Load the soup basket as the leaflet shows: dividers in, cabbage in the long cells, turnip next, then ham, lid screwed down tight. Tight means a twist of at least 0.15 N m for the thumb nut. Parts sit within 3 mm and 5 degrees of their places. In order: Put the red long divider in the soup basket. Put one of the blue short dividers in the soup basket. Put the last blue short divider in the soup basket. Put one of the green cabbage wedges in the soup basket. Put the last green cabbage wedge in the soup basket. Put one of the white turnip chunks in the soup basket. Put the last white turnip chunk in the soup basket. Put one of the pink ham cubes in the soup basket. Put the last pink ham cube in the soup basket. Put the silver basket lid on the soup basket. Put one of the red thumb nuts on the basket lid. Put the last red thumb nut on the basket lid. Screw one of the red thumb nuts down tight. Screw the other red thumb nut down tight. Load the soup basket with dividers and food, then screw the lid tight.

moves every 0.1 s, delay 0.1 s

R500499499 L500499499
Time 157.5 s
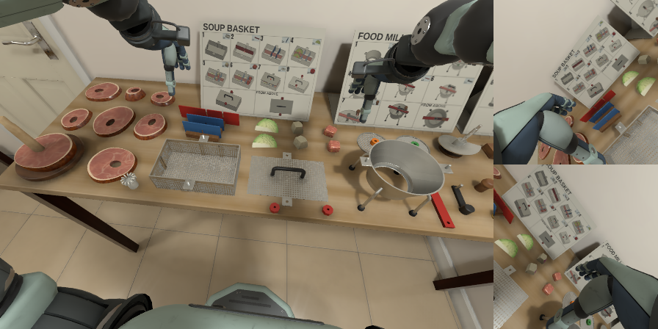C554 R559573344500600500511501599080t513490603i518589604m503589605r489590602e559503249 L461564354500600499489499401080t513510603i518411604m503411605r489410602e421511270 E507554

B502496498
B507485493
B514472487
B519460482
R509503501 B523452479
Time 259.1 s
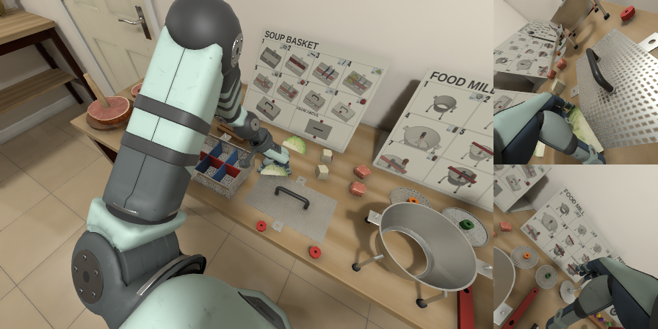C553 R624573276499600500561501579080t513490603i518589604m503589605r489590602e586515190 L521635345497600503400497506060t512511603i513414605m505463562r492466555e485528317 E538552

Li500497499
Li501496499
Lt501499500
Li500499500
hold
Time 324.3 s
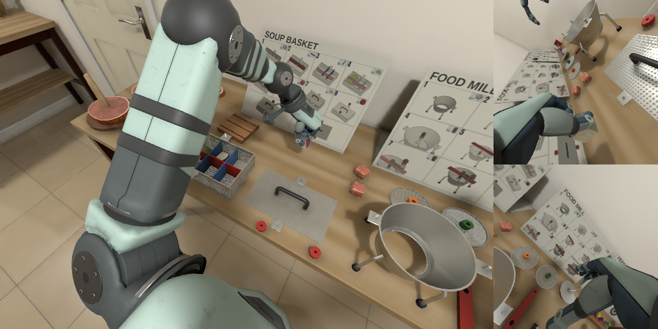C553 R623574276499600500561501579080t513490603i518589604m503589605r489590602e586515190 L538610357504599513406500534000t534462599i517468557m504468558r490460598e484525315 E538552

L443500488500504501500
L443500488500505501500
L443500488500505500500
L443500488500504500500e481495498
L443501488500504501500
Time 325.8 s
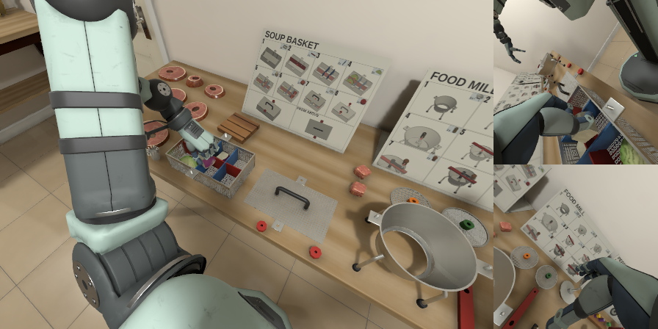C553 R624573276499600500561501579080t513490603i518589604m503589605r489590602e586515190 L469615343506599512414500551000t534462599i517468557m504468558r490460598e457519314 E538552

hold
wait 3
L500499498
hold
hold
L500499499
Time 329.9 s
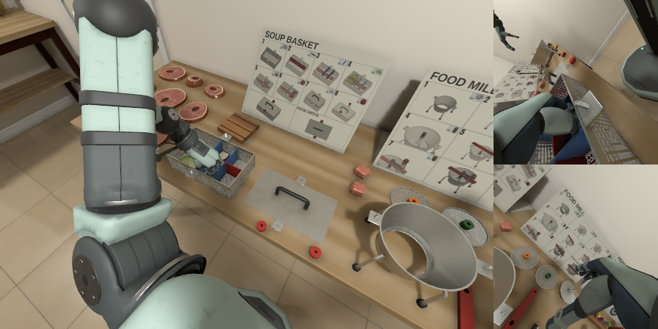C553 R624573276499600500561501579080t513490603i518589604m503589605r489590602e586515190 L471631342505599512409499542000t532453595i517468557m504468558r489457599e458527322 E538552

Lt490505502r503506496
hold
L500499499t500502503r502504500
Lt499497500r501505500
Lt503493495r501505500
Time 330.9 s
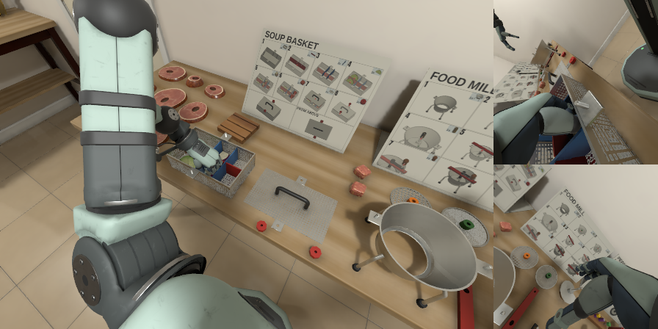C553 R624573276499600500561501579080t513490603i518589604m503589605r489590602e586515190 L471631342505599512409499542000t537453592i517468557m504468558r490463596e458527322 E538552

Lt501500498r499492502
Lt501498498r501497502
Lt500497498r502499503
Lt500498499r502503502
Lt500498500r502505501
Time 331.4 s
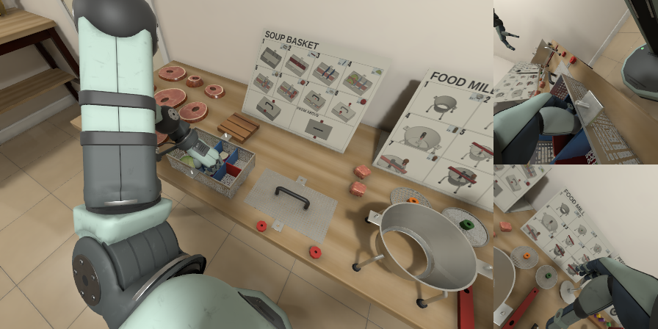C553 R624573276499600500561501579080t513490603i518589604m503589605r489590602e586515190 L471631342505599512409499542000t538452589i517468557m504468558r491457599e458526322 E538552

Lt501499501r500503499
Lt501501503
Lt502503504r499499498
L500498499t502505504r499499499
L500493500t502506503
L500486500
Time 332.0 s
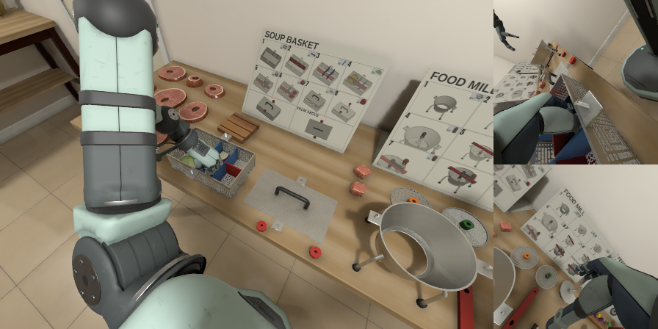C553 R624573276499600500561501579080t513490603i518589604m503589605r489590602e586515190 L471631342505599512409499542000t539454593i517468557m504468558r491460598e458526322 E538552

L500479500t501502499
L500475499t500500501
L500471498t499499501
L503469498
L518473496t500499501
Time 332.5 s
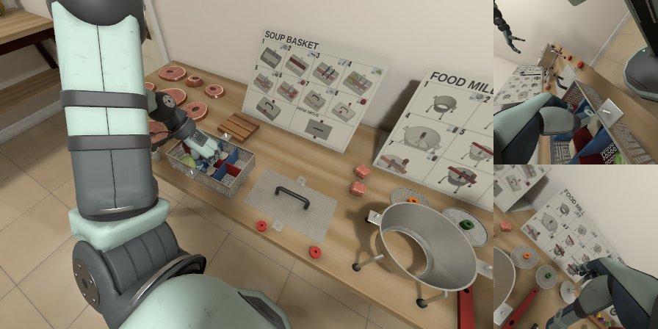C553 R624573276499600500561501579080t513490603i518589604m503589605r489590602e586515190 L471620343505599512409499542000t540457595i517468557m504468558r490460598e458520315 E538552

L535481494
L547490494
L553496494500501499500t500501501
L554499493
L553499492500501500500
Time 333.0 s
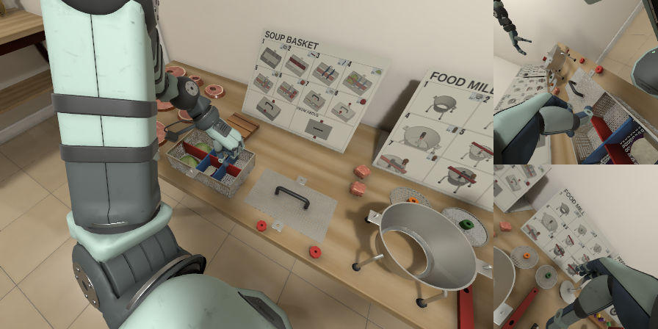C553 R624573276499600500561501579080t513490603i518589604m503589605r489590602e586515191 L490611341505599512410499543000t540457596i517468557m504468558r490460598e467514308 E538552

L553500492
L553500492
L553500493500501499500
L553500494
L554499494
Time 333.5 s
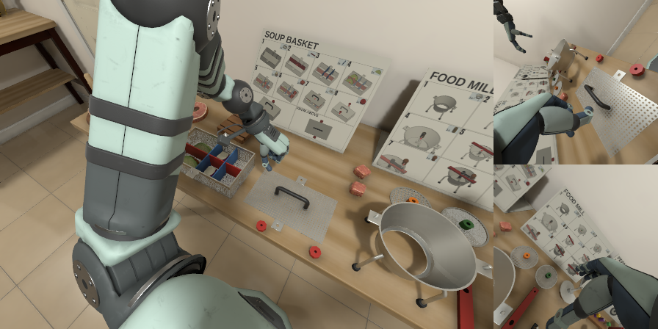C553 R624573276499600500561501579080t513490603i518589604m503589605r489590602e586515190 L519611337505599512410499544000t540457597i517468557m504468558r490460598e482515304 E538552

L553498494501501499500
L554498494
L554498494
L553499494500501499500
L552500494
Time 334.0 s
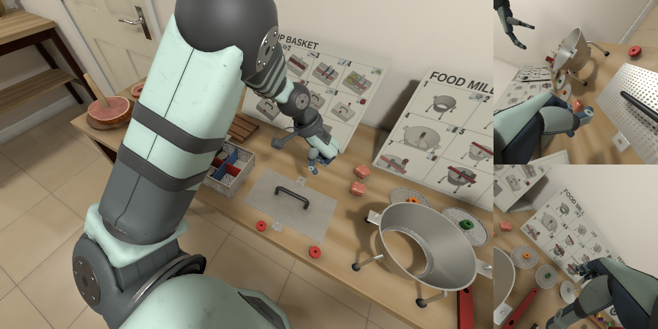C553 R623573276499600500561501579080t513490603i518589604m503589605r489590602e586515190 L549611334505599512411499545000t540457597i517468557m504468558r490460598e494521302 E538552

L552500494
L550502495500501500500
L541513496
L530524497
L516530498
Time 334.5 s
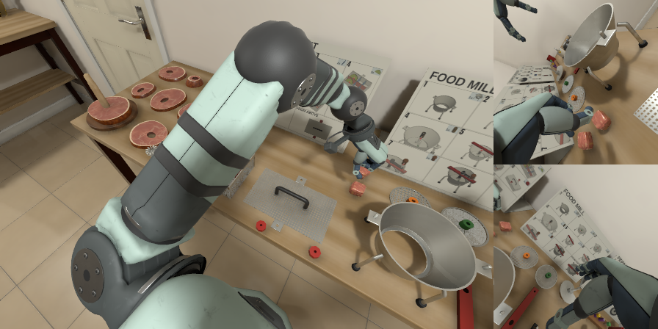C553 R623573276499600500561501579080t513490603i518589604m503589605r489590602e585515190 L576613332505599511412499547000t540457597i517468557m504468558r490460598e506532304 E538552

L504528499
L498517500
L497506500
hold
hold
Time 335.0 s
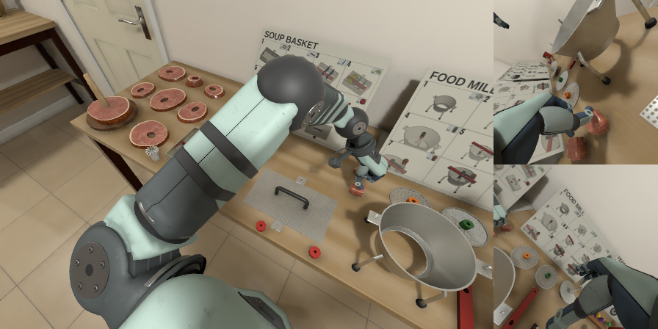C553 R623573276499600500561501579080t513490603i518589604m503589605r489590602e585515190 L580625331505599511412499547000t540457597i517468557m504468558r490460598e510540306 E538552

hold
hold
L498499500
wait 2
L498499500
hold
L498499500
Lt505496497
Lt507496495
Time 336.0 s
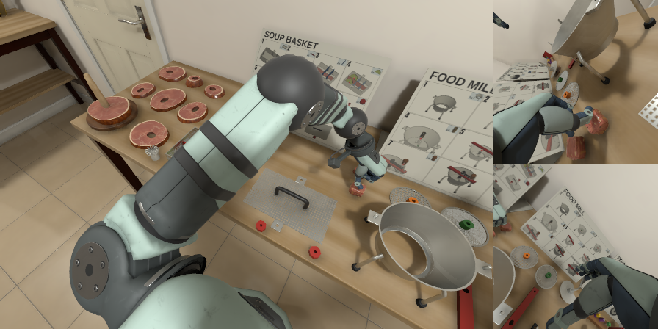C553 R623573276499600500561501579080t513490603i518589604m503589605r489590602e585515190 L580625331505599512412499547000t540457597i517468557m504468558r490460598e510540306 E538552

Lt507496496
Lt505498497
hold
hold
hold
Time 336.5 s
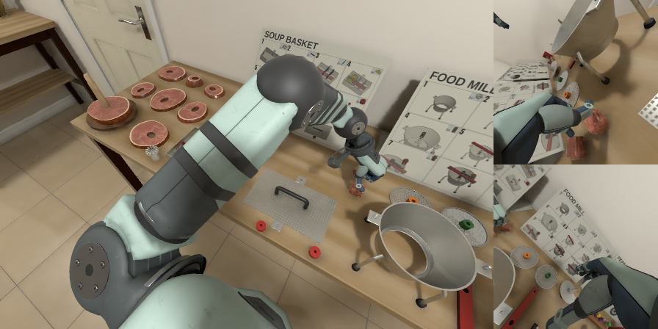C553 R623573276499600500561501579080t513490603i518589604m503589605r489590602e585515190 L580625331505599512412499547000t549453592i517468557m504468558r490460598e510540306 E538552

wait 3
L499508499t501502501
L499517498500501499500
L499520498e502513507
L498517499t500502500e501511507
L497511498t500502500e501506503
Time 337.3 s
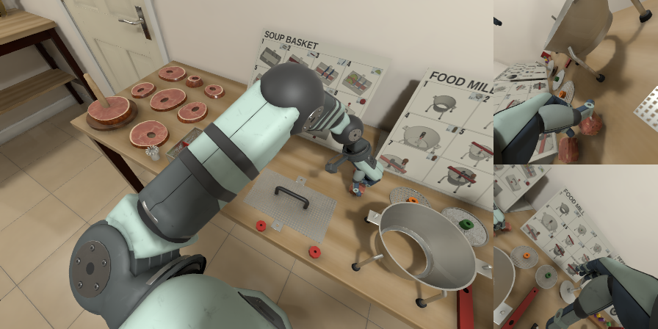C553 R623573276499600500561501579080t513490603i518589604m503589605r489590602e585515190 L580630331506599512412500548000t550454592i517468557m504468558r490460598e511543308 E538552

L496505496t500501500e501502500
Lt500499500
hold
L499500500
Lt500501500
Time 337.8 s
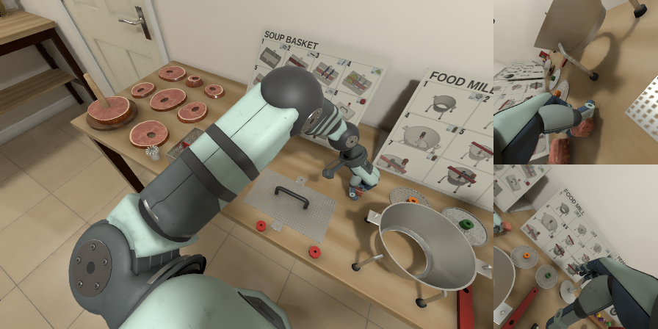C553 R623573276499600500561501579080t513490603i518589604m503589605r489590602e585515190 L579634330506599512412500548000t550455592i517468557m504468558r490460598e511544308 E538552

hold
Lt500501500
hold
Lt500499500
hold
L499498500
L500497500t500501500
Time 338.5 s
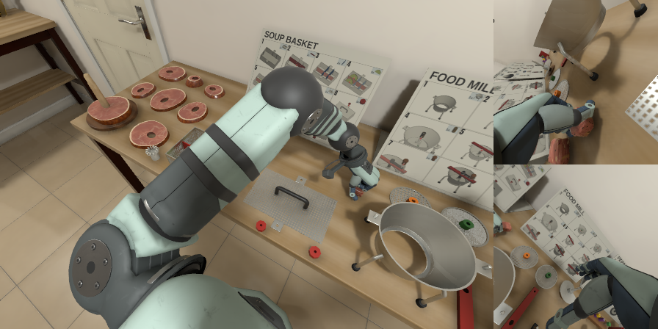C553 R623573276499600500561501579080t513490603i518589604m503589605r489590602e585515190 L579634330506599511412500548000t550455592i517468557m504468558r490460598e511544308 E538552

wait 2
Lt500499500
Lt500499500
Lt493500503
Lt493501503
Lt494501503
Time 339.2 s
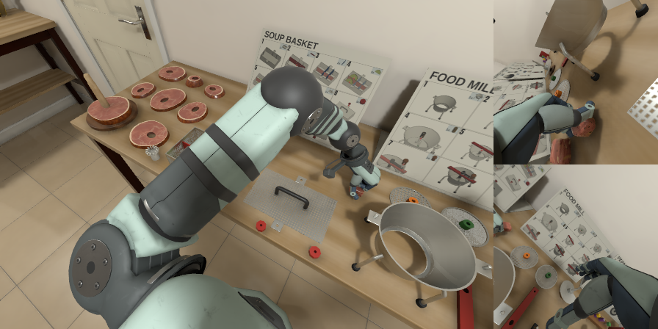C553 R623573276499600500561501579080t513490603i518589604m503589605r489590602e585515190 L580633330506599511412500548000t547455594i517468557m504468558r490460598e511544308 E538552

Lt494501502
Lt494501502
Lt493501502
Lt494500501
Lt494500501
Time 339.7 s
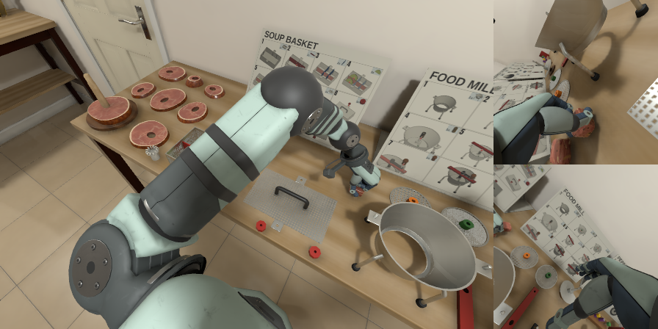C553 R623573276499600500561501579080t513490603i518589604m503589605r489590602e585515190 L580633330506599511412500548000t537457597i517468557m504468558r490460598e511544308 E538552

Lt493501502
Lt493502502
Lt493503502
Lt493504502
Lt492503502r501502499
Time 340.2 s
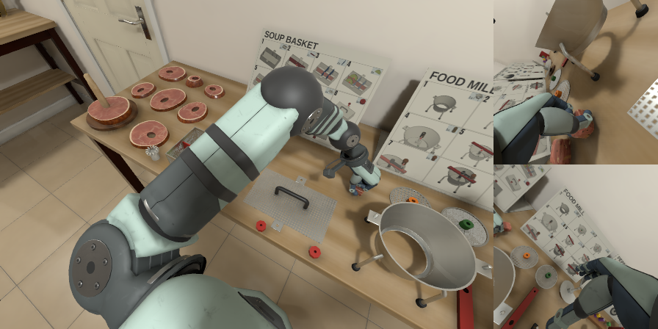C553 R623573276499600500561501579080t513490603i518589604m503589605r489590602e585515190 L580633330506599511412500548000t534459599i517468557m504468558r490459598e511544308 E538552

L498498500r501503499
L498486499
L498472499
L497460500
L493455501
